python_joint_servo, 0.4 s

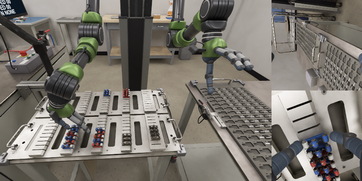R joints 5 30 56 -31 -92 -82, 623 -308 44, 0 14 -99, 23 96 14, 63, tips 0 -29 146, 12 28 147, -12 74 147. L joints 0 14 114 0 -106 0, 671 221 303, 88 0 -47, -47 0 -88, 126, tips 0 75 145, 12 -74 147, -12 -74 147. Torso joints 694. Base. Camera 987 -71 512, -79 6 -61, 6 100 2
right.servo_j([0.092, 0.526, 0.969, -0.548, -1.608, -1.429])
right.gripper.move(0.063)
right.move_thumb(0.000, -0.029, 0.146)
right.move_index(0.012, 0.028, 0.147)
right.move_middle(-0.012, 0.074, 0.147)
left.servo_j([0.001, 0.249, 1.982, 0.003, -1.843, 0.003])
left.gripper.move(0.126)
left.move_thumb(0.000, 0.075, 0.145)
left.move_index(0.012, -0.074, 0.147)
left.move_middle(-0.012, -0.074, 0.147)
torso.move(0.694)
base.move(0.000, 0.000, 0.000)

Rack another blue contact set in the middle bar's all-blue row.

right.gripper.move(0.058)
right.move_thumb(0.000, -0.026, 0.146)
right.move_index(0.012, 0.024, 0.149)
